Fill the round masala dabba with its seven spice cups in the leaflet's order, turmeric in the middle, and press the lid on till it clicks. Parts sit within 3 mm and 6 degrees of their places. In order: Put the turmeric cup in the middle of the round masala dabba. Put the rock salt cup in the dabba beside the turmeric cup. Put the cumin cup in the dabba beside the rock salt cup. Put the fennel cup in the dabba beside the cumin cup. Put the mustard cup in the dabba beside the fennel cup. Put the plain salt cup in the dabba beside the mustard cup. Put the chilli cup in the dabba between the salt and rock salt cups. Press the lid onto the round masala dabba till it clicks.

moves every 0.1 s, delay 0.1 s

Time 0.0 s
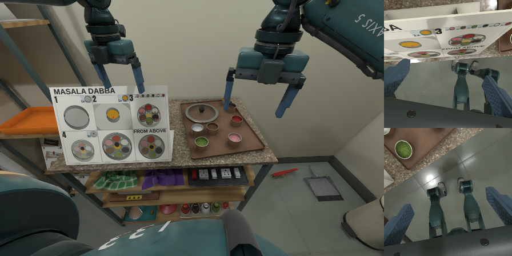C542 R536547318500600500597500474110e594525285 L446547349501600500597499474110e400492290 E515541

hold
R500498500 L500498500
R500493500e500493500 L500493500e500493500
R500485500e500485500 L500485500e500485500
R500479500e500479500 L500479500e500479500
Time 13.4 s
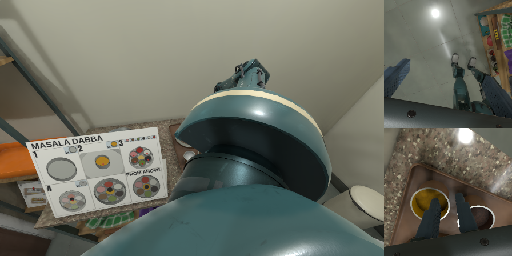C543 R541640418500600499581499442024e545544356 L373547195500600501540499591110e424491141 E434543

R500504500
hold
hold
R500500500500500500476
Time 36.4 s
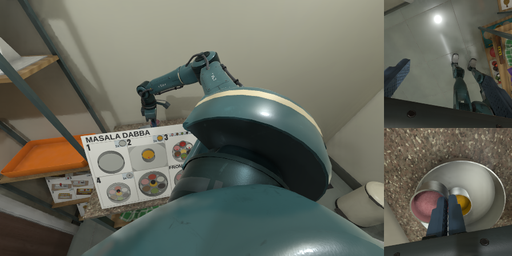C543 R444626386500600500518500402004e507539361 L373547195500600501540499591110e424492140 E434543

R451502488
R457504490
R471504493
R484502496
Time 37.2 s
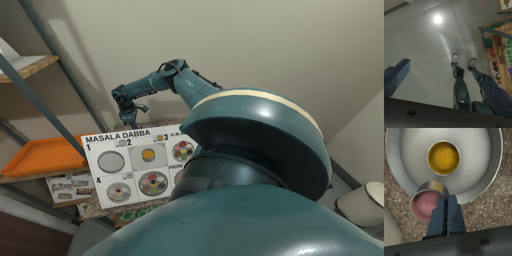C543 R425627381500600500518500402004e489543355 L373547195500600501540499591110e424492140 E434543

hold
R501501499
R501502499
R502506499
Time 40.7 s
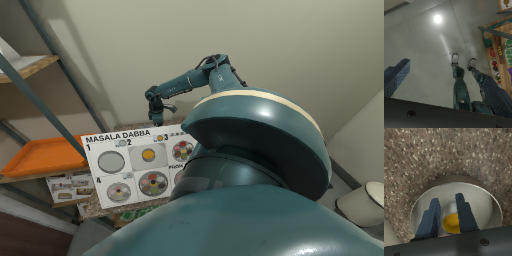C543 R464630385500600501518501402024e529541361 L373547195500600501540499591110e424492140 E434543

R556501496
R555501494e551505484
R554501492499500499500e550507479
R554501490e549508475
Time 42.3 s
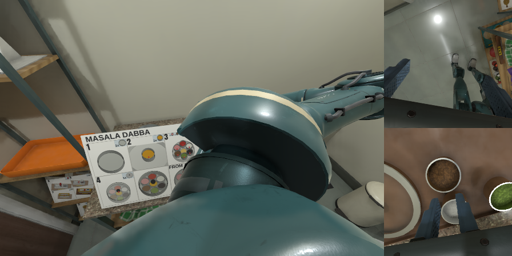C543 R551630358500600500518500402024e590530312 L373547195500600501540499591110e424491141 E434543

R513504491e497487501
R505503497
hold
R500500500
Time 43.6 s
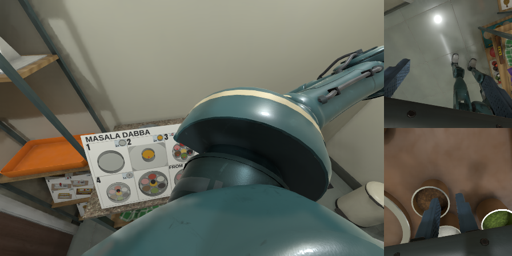C543 R556639355500600500518500402024e587527318 L373547195500600501540499591110e424492140 E434543

R500505500
hold
hold
hold
R500500500500500500476
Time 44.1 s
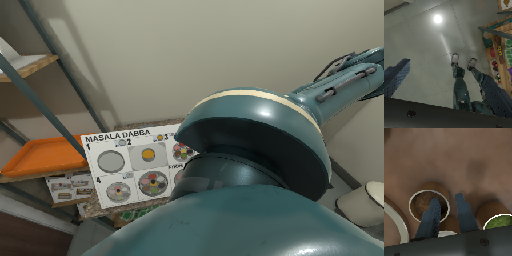C543 R556640355500600500518500402024e586528319 L373547195500600501540499591110e424492141 E434543

hold
hold
hold
hold
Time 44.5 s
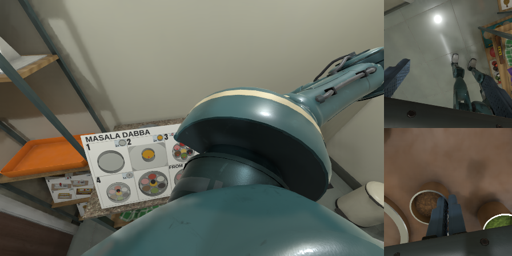C543 R556640355500600500518500402004e586528319 L373547195500600501540499591110e424492141 E434543

hold
R500499500
R500496500
R500489500
R500479500e499482494
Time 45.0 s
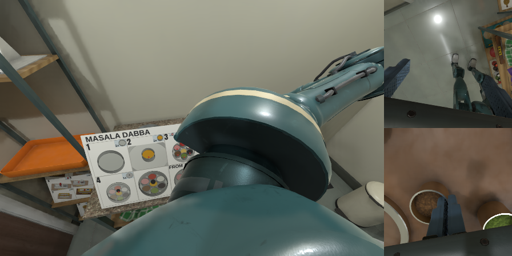C543 R555639355500600500518500402003e586526318 L373547195500600501540499591110e424492140 E434543

R497471502e496476496
R491467505500499501500
R480471511500497501500
R468481518500495500500
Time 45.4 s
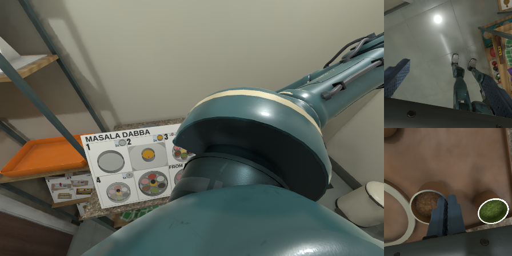C543 R553626356500600500519500402003e585518316 L373547195500600501540499591110e424492141 E434543

R458490522500494500500e488507526
R453496523500494500500e484514532
R450499522500494500500e481517535
R449500520500494500500e477517536
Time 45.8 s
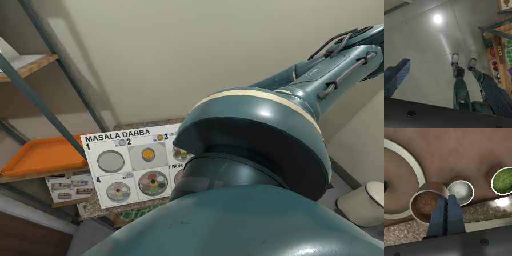C543 R535622365500600500528500404003e578522330 L373546195500600501540499591110e424491141 E434543

R449500518500494500500e476517533
R448500516500494500500e474518531
R447499514501493501500e472519529
R446499511501493501500
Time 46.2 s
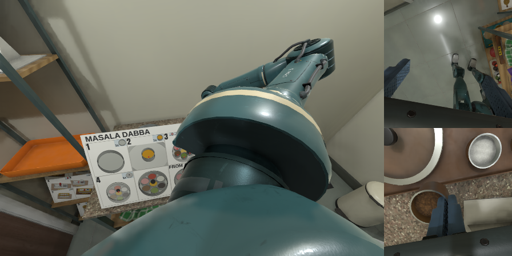C543 R513622373501600499536499407003e567530343 L373546195500600501540499591110e424491141 E434543

R446499508500494500500
R447500506500494500500
R446500504501493500500
R446499502501493500500
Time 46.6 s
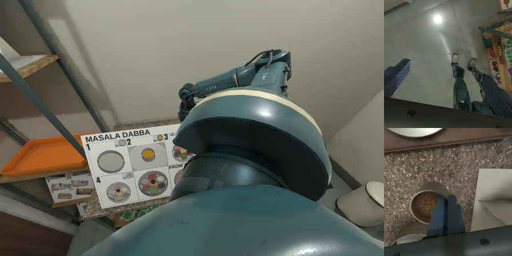C543 R490623376500600500545499411003e551538354 L373547195500600501540499591110e424492141 E434543

R446499499500494500500
R446499497500494501500
R446499494500493501500
R446499492501493500500
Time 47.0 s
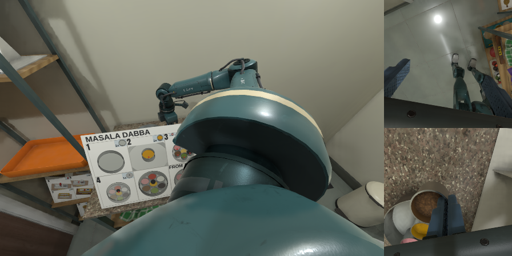C543 R467622376500600499553500415003e533546360 L373547195500600501540499591110e424492140 E434543

R447501490501494500500
R447504488500494500500e453510501
R451507487500494500500
R455510487501494501500
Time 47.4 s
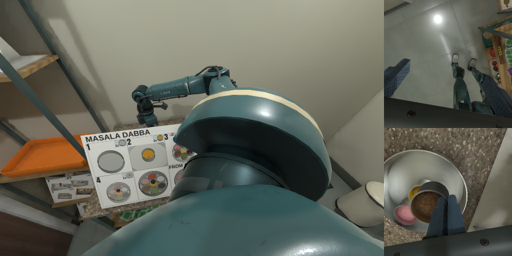C543 R444624371501600499561499421003e512551360 L373547195500600501540499591110e424492140 E434543

R466511490501495501500
R480508493
R491504497
hold
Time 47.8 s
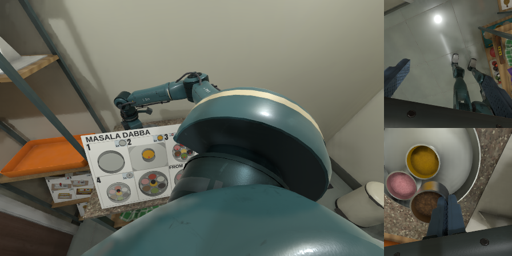C543 R432628367500600500565500424003e503554358 L373547195500600501540499591110e424492141 E434543

R500500500
hold
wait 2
R501501501
R501502501
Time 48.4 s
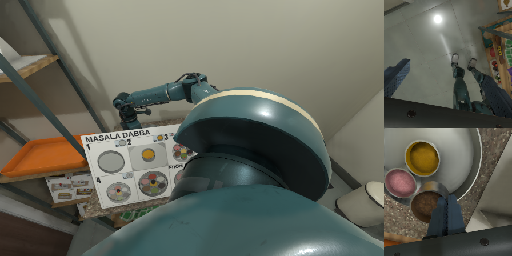C543 R431628367500600500565500424003e503554358 L373547195500600501540499591110e424492140 E434543

R501505501
R500508501
R500513501
R500516500
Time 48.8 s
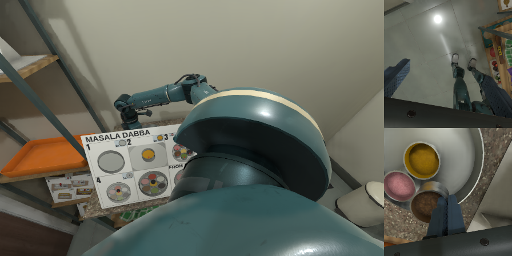C543 R432632368500600500565500424003e502556358 L373547195500600501540499591110e424492140 E434543

R500518500
R500518500
R500514500
R500510500
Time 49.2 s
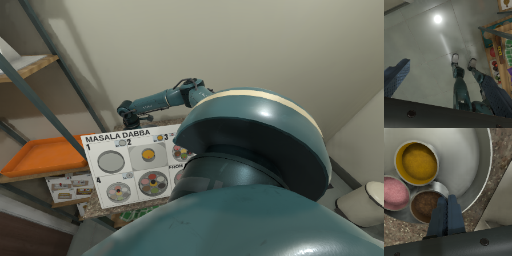C543 R432639368500600500565500424003e501559357 L373547195500600501540499591110e424492140 E434543

R500506500
R500503500
hold
hold
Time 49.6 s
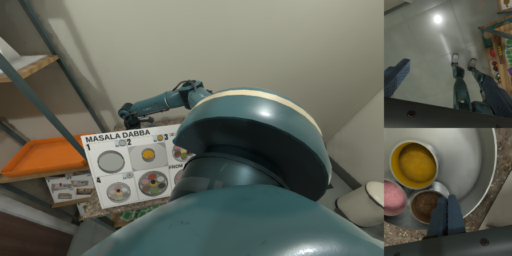C543 R432641368500600500565500424003e500559357 L373547195500600501540499591110e424492141 E434543

R500500500500499500514
R500500500500500500511
R500500500500500500500
hold
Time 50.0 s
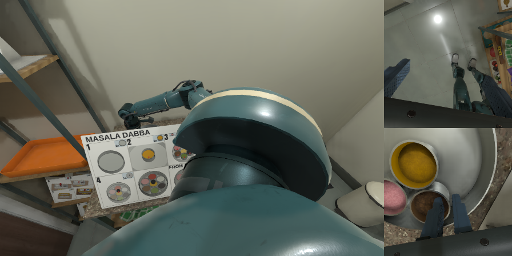C543 R432641368500600500566500424014e500559357 L373547195500600501540499591110e424492141 E434543

hold
R500497500
R500492500
R501483501
R505476502500501500510
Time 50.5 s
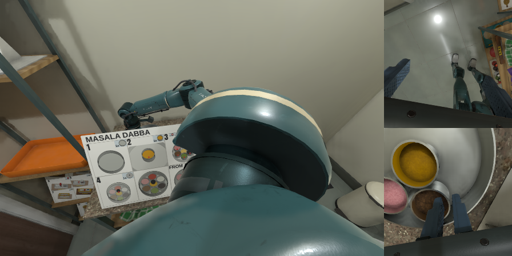C543 R432639368500600500566500425014e501558357 L373547195500600501540499591110e424492141 E434543

R516476505500504500500
R527481508500506500500
R539489511500509500500
R547496513499511500500
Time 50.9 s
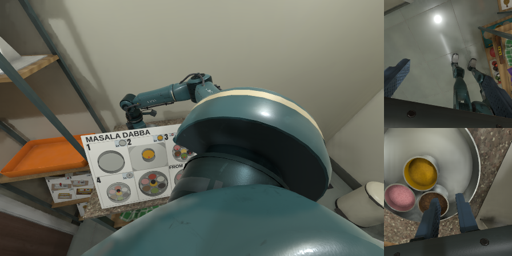C543 R440629370500600501561501420024e513553360 L373547195500600501540499591110e424492141 E434543

R551501513499511500500
R551501511499511500500
R552501510500512499500
R553500509500512499500
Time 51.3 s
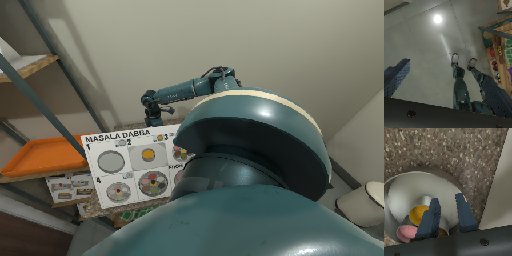C543 R462629376500600500546500411024e532547360 L373547195500600501540499591110e424492140 E434543

R552500506500511500500
R552501504499511500500
R553501502499511500500
R553500500500511500500e536482485
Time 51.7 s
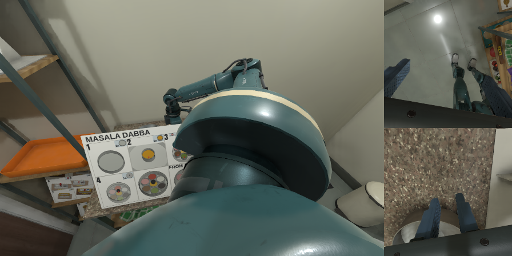C543 R484629378500600500531500405024e549539355 L373547195500600501540499591110e424492141 E434543

R553500496500511500500e534483482
R551500493500511500500e532481480
R551500489500512500500e529480479
R550500485500512500500e529481476
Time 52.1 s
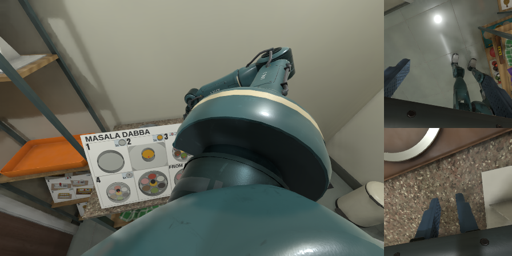C543 R506628376500600501515501401024e563530346 L373546195500600501540499591110e424491141 E434543

R548501480499511500500
R547501476499511500500
R544500471500511499500
R541500466500511499500e521481471
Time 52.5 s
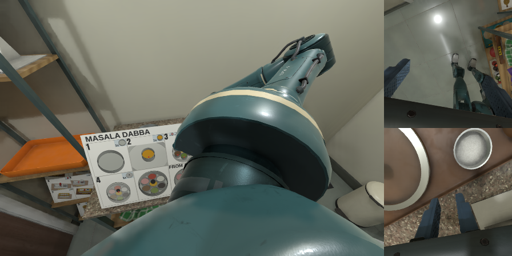C543 R527628367500600500497500400024e573521335 L373547195500600501540499591110e424491141 E434543

R536501462500511500500
R532503460499511500500
R527506460499511500500
R520509464500509500500e509495482
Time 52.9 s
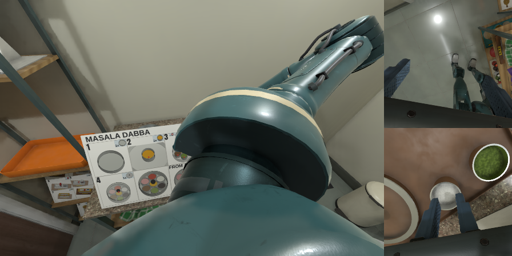C543 R541630350500600500481500402024e580515324 L373547195500600501540499591110e424492141 E434543

R512508475500506500500e507501488
R506505486499503500500
hold
R500501499
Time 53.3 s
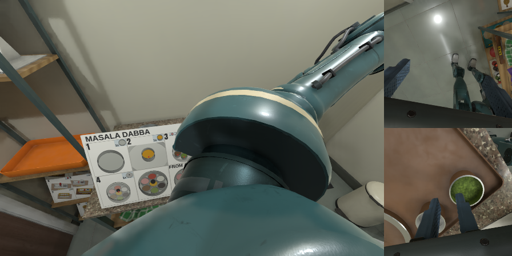C543 R546632341500600500473500404024e582515321 L373546195500600501540499591110e424491141 E434543

hold
hold
R499501500
R498504500
R498509500
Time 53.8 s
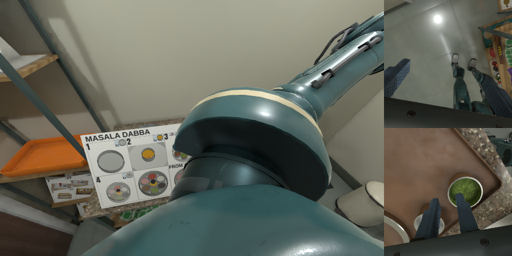C543 R546632341500600500473500404024e581515322 L373547195500600501540499591110e424491141 E434543

R498512501
R498514501
R500514500
R500510500
